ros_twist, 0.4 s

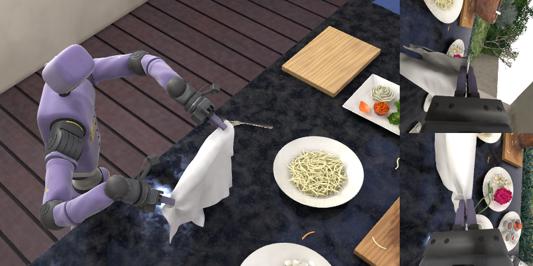R 362 -373 245, 66 20 -72, 70 -50 51, 3. L 521 -153 293, 71 -55 -44, 35 -27 90, 2. Camera 503 -1168 1440, -3 66 -75, 100 -3 -6

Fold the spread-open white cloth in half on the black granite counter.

right_twist: {linear: {x: 0.006, y: -0.017, z: 0.004}, angular: {x: -0.01, y: -0.03, z: -0.04}}
right_gripper: {position: 0.000}
left_twist: {linear: {x: 0.007, y: -0.020, z: 0.003}, angular: {x: -0.05, y: -0.07, z: 0.02}}
left_gripper: {position: 0.001}
